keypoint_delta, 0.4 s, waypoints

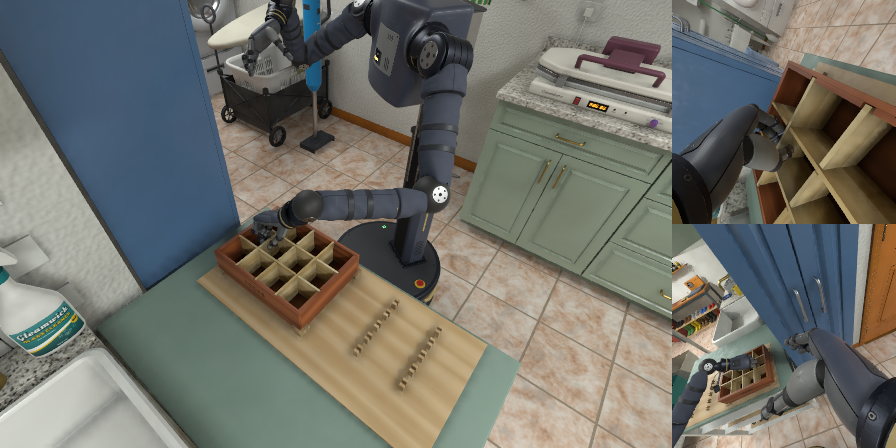R -181 404 1057, 36 53 -77, -93 13 -34, 96, tips 15 -12 123, 21 106 124, 4 106 125, -13 107 122, -28 104 102. L -173 736 661, -33 91 -24, 61 2 -79, 0, tips 18 -42 122, 21 -59 124, 4 -56 122, -10 -40 66, -21 -39 60. Base. Camera 809, 1 70 71, 100 -1 0

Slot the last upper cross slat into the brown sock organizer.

R500500500 L500501499507500491493499509t499508501i500493501m501493501r500500500l500500500 B500500500
